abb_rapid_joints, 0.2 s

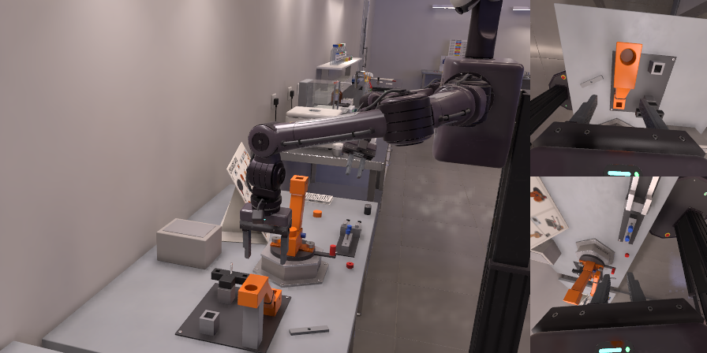R joints 41 74 -54 116 -61 16 14, 392 -180 1051, 0 64 -77, -92 -31 -25, 30. L joints 88 73 -103 78 -74 8 10, 461 488 1015, 1 -10 -99, 100 9 0, 76. Torso joints 877. Base. Camera 98 1473 1525, 34 -90 -29, -93 -36 4
T_ROB_R: MoveAbsJ [40.5,73.9,-53.6,116.1,-61.1,15.9,13.6], vmax, fine, tool0;
T_ROB_R: g_MoveTo 29.6;
T_ROB_L: MoveAbsJ [88.4,73.1,-103.2,77.7,-74.3,8.4,10.1], vmax, fine, tool0;
T_ROB_L: g_MoveTo 75.5;
Set_torso [876.7];
Set_base [0.0,0.0,0.0];

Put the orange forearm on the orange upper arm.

T_ROB_R: MoveAbsJ [39.0,80.3,-52.0,111.7,-61.6,29.3,13.3], vmax, fine, tool0;
T_ROB_R: g_MoveTo 21.5;
T_ROB_L: MoveAbsJ [90.5,72.0,-106.7,76.1,-73.3,7.6,9.7], vmax, fine, tool0;
T_ROB_L: g_MoveTo 69.5;
Set_base [0.1,0.0,0.0];
